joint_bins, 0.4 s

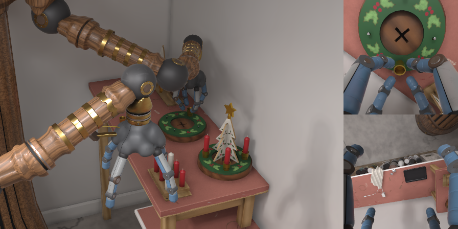R joints 23 73 -66 98 75 -116 -22, 677 -40 343, 0 0 -100, 0 100 0, 195, tips 0 -110 179, 109 0 179, 0 109 179, -109 0 179. L joints 13 71 101 102 -69 -84 -61, 330 760 81, 0 0 -100, -55 -84 0, 43, tips 0 31 179, 31 0 179, 0 -31 179, -31 0 179. Torso joints 457. Base. Camera 1312 -848 1147, -48 72 -51, 82 57 3

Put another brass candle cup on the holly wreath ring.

128 128 128 128 128 128 128 255 128 128 128 128 128 128 128 128 128 128 128 128 128 126 133 163 134 119 93 56 128 128 128 128 128 128 128 128 128 128 128 128 129 128 128 128
